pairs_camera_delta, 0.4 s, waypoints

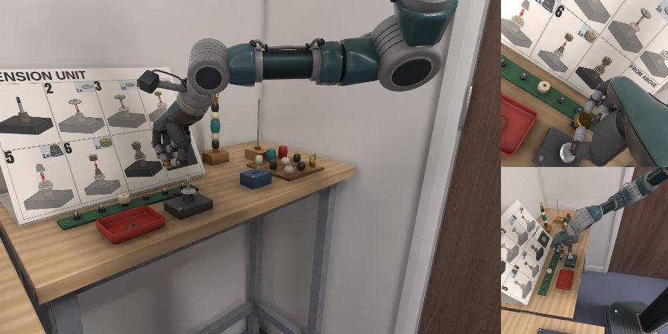R -160 -3 684, -5 96 28, -69 -24 68, 13, tips 18 27 107, 18 65 108, 7 44 67, -10 41 60, -22 40 54. Base. Camera 1154, 2 -95 -31

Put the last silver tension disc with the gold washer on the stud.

position x=+28 y=+6 z=-10 rotation rx=-0.1 ry=-0.2 rz=+0.6 grip=-13 thumb thumb_x=-1 thumb_y=+1 thumb_z=-2 index index_x=+1 index_y=-5 index_z=-2 middle middle_x=+0 middle_y=+0 middle_z=+0 ring ring_x=+0 ring_y=+0 ring_z=+0 little little_x=+1 little_y=+0 little_z=+1 | base forward=+0 left=+0 turn_left=+0.0
